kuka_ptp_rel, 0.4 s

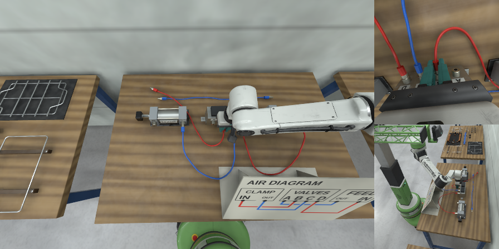R joints 49 78 -129 123 58 -67 84, 700 31 911, -2 0 -100, -2 100 0, 14. Torso joints 585. Base. Head 0 69. Camera 498 195 1480, 36 0 -93, 0 -100 0

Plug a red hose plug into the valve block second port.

PTP_REL {A1 0.26, A2 -0.10, A3 -0.26, A4 0.52, A5 -0.47, A6 -0.17, A7 0.38}
GRIP(0.4)
SET_base({forward 0.0, left 0.0, turn_left 0.01})
